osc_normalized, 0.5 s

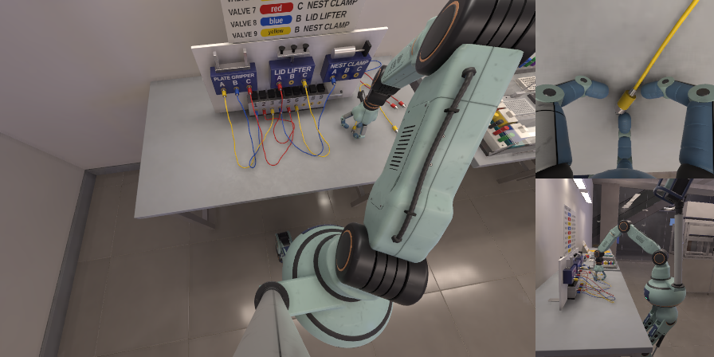R 459 -255 0, 0 0 -100, -59 -81 0, 44, tips 0 -30 133, 26 15 132, -26 15 132. Base. Head -9 68. Camera 28 201 661, 37 -6 -93, -16 -99 0

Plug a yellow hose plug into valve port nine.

[-0.001, -0.003, -0.012, 0.000, 0.000, 0.000, 0.56, 0.000, 0.049, -0.003, -0.043, -0.021, -0.001, 0.042, -0.023, -0.002, 0.000, 0.000, 0.000, 0.000, 0.000]
